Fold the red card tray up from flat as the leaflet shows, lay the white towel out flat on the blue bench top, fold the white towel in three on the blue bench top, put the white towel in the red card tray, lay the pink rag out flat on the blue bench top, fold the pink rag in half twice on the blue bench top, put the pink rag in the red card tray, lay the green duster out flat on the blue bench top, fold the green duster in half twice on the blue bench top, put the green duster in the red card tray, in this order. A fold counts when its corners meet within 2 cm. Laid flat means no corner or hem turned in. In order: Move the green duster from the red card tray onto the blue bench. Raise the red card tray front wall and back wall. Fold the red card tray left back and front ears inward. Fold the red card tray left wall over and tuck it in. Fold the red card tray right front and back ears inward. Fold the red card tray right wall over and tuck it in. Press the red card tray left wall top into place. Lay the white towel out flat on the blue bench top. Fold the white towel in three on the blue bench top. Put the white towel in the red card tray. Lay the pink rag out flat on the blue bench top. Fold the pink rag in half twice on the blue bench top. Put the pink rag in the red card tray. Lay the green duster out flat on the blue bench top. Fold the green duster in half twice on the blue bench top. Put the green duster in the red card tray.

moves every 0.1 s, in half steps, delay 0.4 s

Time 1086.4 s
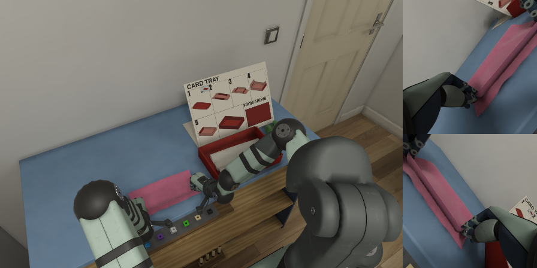C545 R494724395481595525443469576000t513538604i520543606m504542605r489538602e562633379 L447724370488595529537531412000t512461604i520457606m503460605r489462602e453618316

R501498498497500497500t501510496i497491496m500497498r500502500 L503500495t501490496i497509496m501503498r500498500
R501498496t501498500i499500499m500503500r500507500 L502498493496500499500t501502500i498501499m501497500r500494500
R503498495498500499500t501497500m500502500r500505500 L502498493495500497500t502503500m500499499r500496500
R502498493495500497500t500493500i501503499m500506500r500507500 L503498495495500497500t501508500i498499499m500496499r500494500
R503498495495500497500t500496500i500500499m500504500r500502500 L503498495496500499500t502505500i499501499m500498499r500498501
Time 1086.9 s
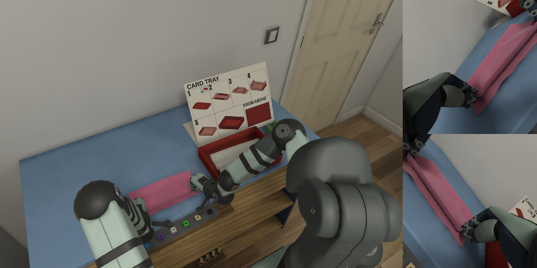C545 R494724395482595524442470576000t512538604i516543606m503542605r489539602e562632379 L447724370488595528537530412000t511461604i518456606m503460605r489462602e453618315

R503498495497500497500t500494500i500504499m500506500r500505500 L505496495496500499500t502507500i499498499m501495499r500495501
R504498493497500497500t500497500i500503500m500503500 L507496494495500497500t502505500r500497500
R504498491495500497500t500495500i500505500m500505500r500506500 L506498492495500497500t502508500i499494499m501492500r500494500
R504498491495500497500t500498500m500502500r500503500 L504498493495500497500t500504500m500494501r500497500
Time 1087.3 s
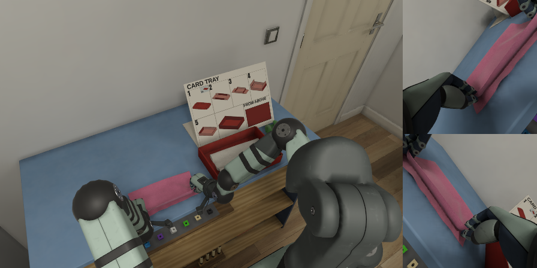C545 R495724394484596521442473577000t513533604i518546605m503545605r489545602e562632379 L448724369490596525537526411000t512465604i518455606m503456605r489456602e453617315

R504498491495500497500t500495500i500505500m500505500r500505500 L504498493495500497500t499504500i500494500m500495501r500494500
R504498491495500497500t500498500i500502500m500502500r500502500e504504501 L504500491496500499500i501495501m499496501
R504498491495500495500t500495500i500505500m500505500r500505500 L504500491494500500500t499505500i501492500m499493500r500493500
R504498491495500495500t500498500i500502500m500502500r500502500 L506498492493500498500t500502500i501496500m500497500r500497500
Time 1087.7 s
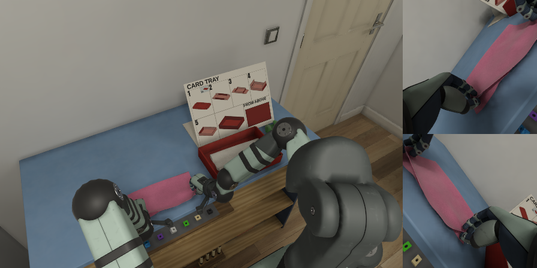C545 R496724393486597518441477578009t513528604i518550605m503550605r489550602e562631379 L449724368492597521538523410009t514472604i517451605m504450604r489451602e453615314

R506498490495500495500t500495500i500505500m500505500r500505500 L508498490493500498500t500505500i500496500m500496500r500495500
R507500488493500496500t500498500i500502500m500502500r500502500 L507502486491500496500t500503500i500499500m500499500
R507500486492500494500t500495500i500505500m500505500r501505500 L507502488491500496500t500506500i500496500m500495500r500494500
R507502486492500494500t500498500i500502500m500502500r501502500 L508502490491500496500t500502500i500499500m500499500r500498500
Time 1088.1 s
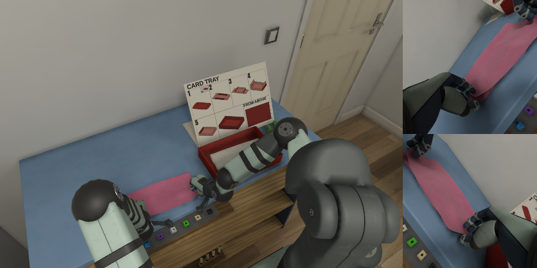C545 R496724391489598515441482579017t513525604i518554605m503554605r489554602e563631379 L449724366493598517538518409020t513476604i518444605m503444605r489445602e454614313

R507502488492500494500t500495500i500505500m500504500r500505500 L507502488491500496500t500505500i500496500m500496500r500495500
R507500488492500494500t500493500i500507500m500506500r500507500 L508498490491500496500t500507500i500494500m500494500r500494500
R506488490t500493500m500507500r500507500 L506484492
R504472493 L504470493500500500500
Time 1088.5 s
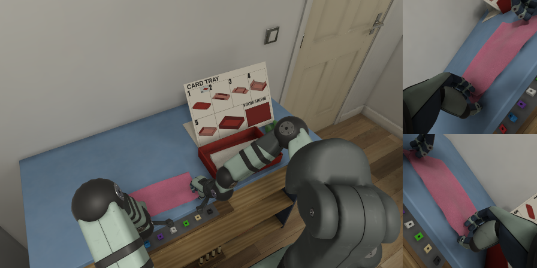C545 R498724389493599509440488579025t512521604i518559605m503559605r489559602e562630378 L451724364496599510539511408028t513481604i518440605m503440605r489440602e455613313

R503462495500500502500 L504464491
R503462497502500501500 L502464493502500501500i500499500m500499500r500499500
R499460511502498501500t500498500i500501500m500501500r500501500 L494462508504504501500r500499500
R492458525503496503500i500502500 L483456521504506501500t500501500i500498500m500499500r500498500
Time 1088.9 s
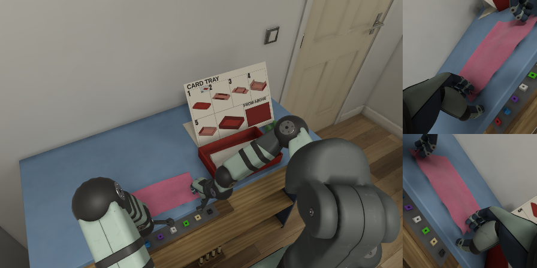C545 R499723387496600505440494580038t512514604i518565605m503565605r490566602e563627378 L452723362498600505539506408040t512487604i518435605m503434605r489434602e456609311

R487458532503494503500t500498500m500501500r500502500 L478454528504508501500t500502500m500499500
R488458534505494503500m500501500 L479454532504508501500m500498500
R491458531505494503500t500498500i500501500m500502500r500502500e523490502 L480456528504508501500i500499500r500498500
R491456531503494503500i500501500 L481456523505508503500t500501500
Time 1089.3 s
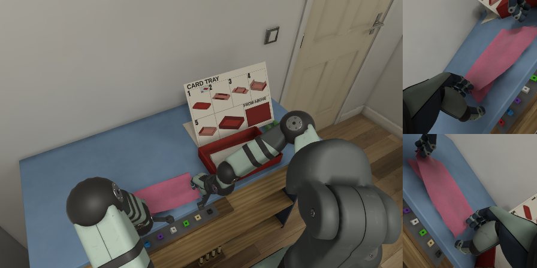C545 R499714388495600506439492579042t512512604i518566605m503567605r490567602e567622377 L451714363497600508537508408042t512488604i518433605m503433605r489433602e456604306

R491456531503494503500t500498500i500502500m500502500r500502500 L481456523505508503500t500502500i500498500m500498500
R491456531505494503500 L482456525504508501500
R494472518 L489470515
R499490504 L495488503
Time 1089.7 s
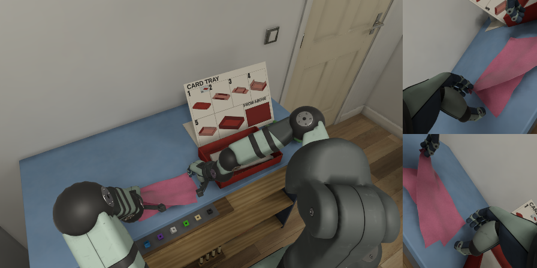C545 R496705396492599509436488576045t512510604i518568605m503568605r490569602e572619377 L446705369497599511531511406045t512490604i518432605m503432605r489431602e454600301

hold
hold
R506518490495502495500t501501500i500499500m500499500r500499500 L508520490493496498500t500499500i500501500m500501500r500501500
R510538481489502490500t501502500i500498500r500498500 L512542483486494495500t500498500i500502500m500502500r500502500
